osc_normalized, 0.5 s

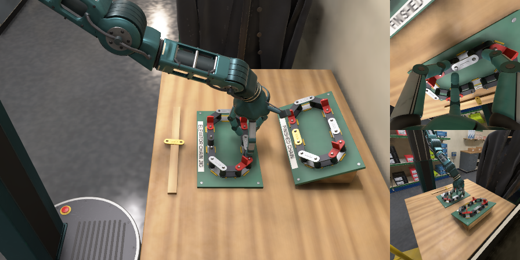R 638 0 53, 0 2 -100, -88 -47 -1, 53, tips 0 -19 152, 58 33 153, -17 10 152. Base. Camera 453 -681 752, 4 71 -70, 100 -5 1

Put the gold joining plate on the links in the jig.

[-0.033, 0.005, 0.092, 0.000, -0.002, 0.021, 0.27, 0.000, 0.000, 0.000, 0.000, 0.000, 0.000, 0.000, 0.000, 0.000, 0.000, 0.000, 0.000]
